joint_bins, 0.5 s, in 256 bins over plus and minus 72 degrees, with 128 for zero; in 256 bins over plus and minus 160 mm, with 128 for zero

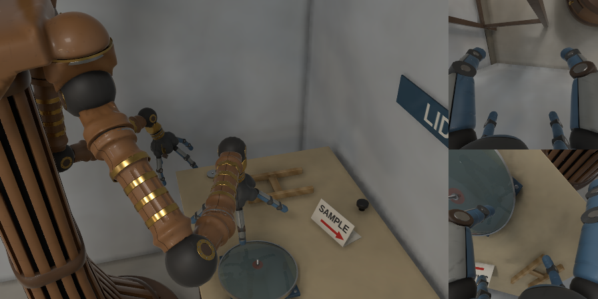R joints 87 58 -118 131 46 -87 -13, 446 -287 899, 8 6 -100, 43 90 9, 152, tips 0 -89 179, 146 0 157, 0 82 179, -146 0 157. L joints 9 -13 10 104 14 -74 6, 503 346 702, 33 -9 -94, -85 -45 -25, 195, tips 0 110 179, 110 0 179, 0 -110 179, -110 0 179. Torso joints 469. Base. Camera -99 -1219 1911, 39 72 -57, 86 -50 -5

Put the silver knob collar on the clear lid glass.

113 112 127 126 109 128 142 152 128 139 128 128 128 128 128 114 128 128 128 128 128 128 128 128 128 128 128 255 128 128 128 128 128 128 128 128 128 128 128 128 129 128 128 128
